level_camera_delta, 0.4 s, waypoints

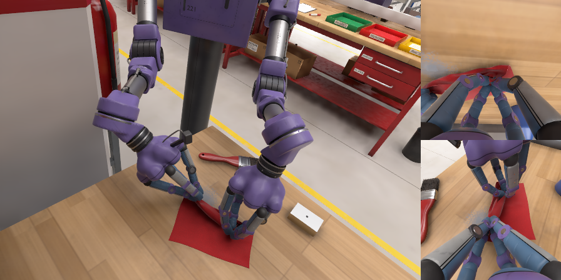R 46 554 426, 73 66 -19, -63 53 -57, 0, tips 0 -9 183, 11 -2 184, 1 7 182, -11 -2 183. L 155 581 349, -22 94 -27, 97 24 5, 7, tips 0 13 180, 16 -1 180, 0 -13 180, -11 0 181. Camera 1506, 11 65 75, 99 -16 0

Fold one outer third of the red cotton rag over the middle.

Rt500536477i451502464m498455466r546503465 L501499500500500500493t500489500i494501499m500511500r510500499
